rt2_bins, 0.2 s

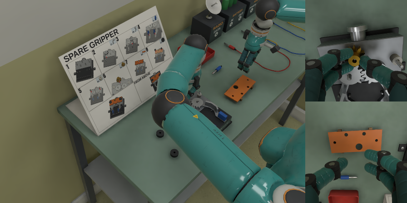R 431 -308 137, 0 0 -100, -8 100 0, 24, tips 0 -21 146, 12 20 147, -12 20 147. L 514 -67 74, 2 1 -100, -19 -98 -2, 7, tips 0 13 145, 12 -12 147, -12 -11 146. Base. Camera 79 566 915, 45 -48 -75, -71 -71 3

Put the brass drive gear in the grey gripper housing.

0 128 128 128 128 128 128 206 128 128 128 128 128 128 128 128 128 128 127 127 128 126 129 255 128 128 128 128 128 128 128 128 128 128 128 128
